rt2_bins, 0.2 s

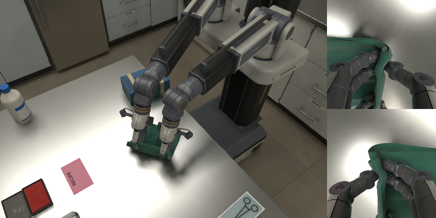R 730 211 917, 34 22 -91, -72 -57 -40, 0, tips 0 -7 144, 12 7 145, -12 8 145. L 665 298 917, 24 9 -97, 76 60 24, 0, tips 0 7 143, 12 -7 145, -12 -8 145. Camera 963 734 1810, -36 -53 -77, -82 57 0

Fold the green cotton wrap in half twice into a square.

0 128 128 129 128 128 128 255 128 128 128 128 128 128 128 128 128 130 129 129 114 144 126 255 128 128 128 128 128 128 128 128 128
